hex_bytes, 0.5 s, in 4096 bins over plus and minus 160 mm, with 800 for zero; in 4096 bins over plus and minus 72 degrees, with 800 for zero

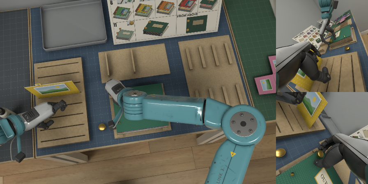R -74 923 265, 1 100 -1, -55 1 84, 38, tips 15 21 124, 24 73 125, 6 73 126. L -265 897 196, 30 94 16, -67 33 -67, 27, tips 16 -18 107, 16 -77 107, 6 -43 74. Base. Camera 979, 0 95 30, 100 0 0

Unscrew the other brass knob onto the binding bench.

81180D805800806D949B3800800800800800800800800800800800800800800800B75800800800800800800800800800800800800
